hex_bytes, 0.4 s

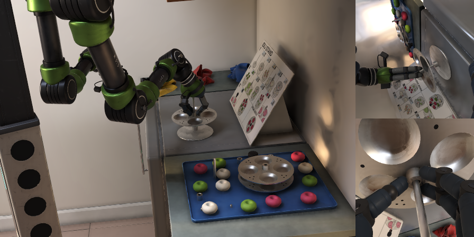R 12 761 1681, 1 94 34, -94 -11 32, 12, tips 0 -16 146, 12 13 146, -12 13 146. L -240 718 1757, 57 35 -74, 9 87 48, 126, tips 0 75 145, 12 -74 147, -12 -74 147. Base. Camera 1704, -3 42 91, 100 7 0

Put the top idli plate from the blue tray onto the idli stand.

82C7FE86E800800800FFF800800800800800800800800800800800800800800800000800800800800800800800800800800800800
